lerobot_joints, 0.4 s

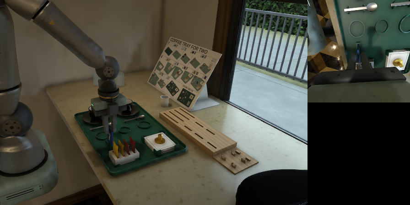R joints 8 -3 -9 138 0 45 75, 327 -87 81, -1 0 -100, 100 -2 -1, 16. Torso joints 521. Base. Camera 39 -835 566, 48 77 -43, 86 -51 3
{"j1.pos": 7.6, "j2.pos": -2.7, "j3.pos": -9.3, "j4.pos": 137.7, "j5.pos": -0.4, "j6.pos": 45.3, "j7.pos": 74.5, "grip.pos": 15, "t1.pos": 521.4, "forward.pos": 0.0, "left.pos": 0.0, "turn_left.pos": 0.0}

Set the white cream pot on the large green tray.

{"j1.pos": 5.2, "j2.pos": -1.6, "j3.pos": -7.1, "j4.pos": 131.0, "j5.pos": -0.1, "j6.pos": 50.8, "j7.pos": 71.7, "grip.pos": 15, "t1.pos": 521.4, "forward.pos": 0.0, "left.pos": -0.2, "turn_left.pos": 0.0}
